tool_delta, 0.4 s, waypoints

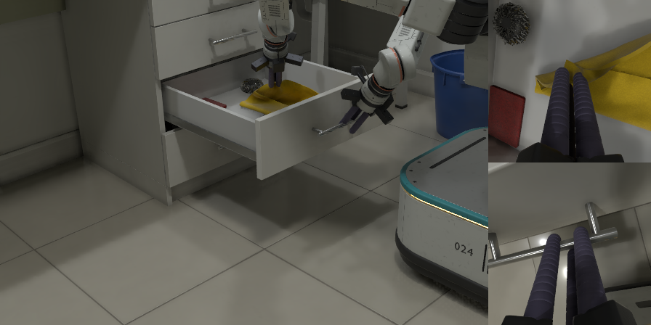R 245 748 1701, -39 81 44, 37 -29 88, 21. L 61 709 1937, -2 88 47, 93 19 -33, 9. Camera 789, -2 45 89, 100 4 0

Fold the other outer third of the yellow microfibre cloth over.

R500500500500500501479 L481463501490517521496
